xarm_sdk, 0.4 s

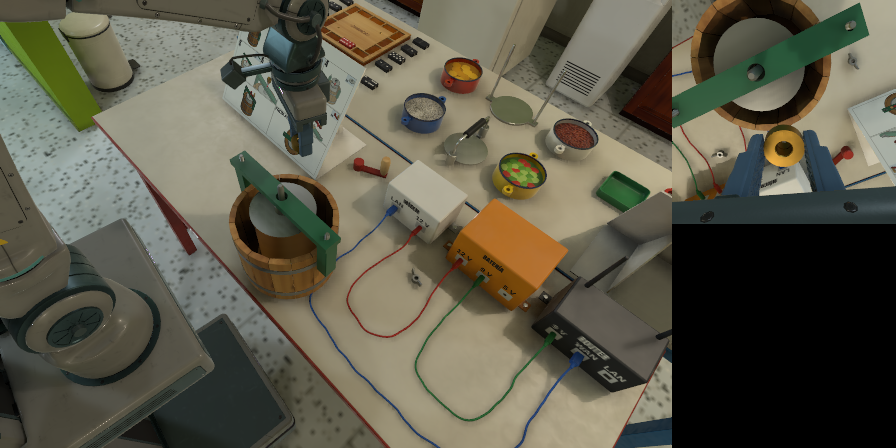R 475 19 319, 1 -1 -100, 25 97 0, 33. Base. Camera 220 -376 786, 36 41 -84, 79 -61 4
arm.set_servo_cartesian([474.9, 18.8, 319.4, -179.8, 0.6, 165.6])
arm.set_gripper_position(253)
base.move(0.0, 0.0, 0.0)

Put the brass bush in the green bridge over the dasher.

arm.set_servo_cartesian([416.9, 3.4, 306.8, -180.0, 0.2, 160.7])
arm.set_gripper_position(178)
base.move(-0.1, 0.0, 0.0)
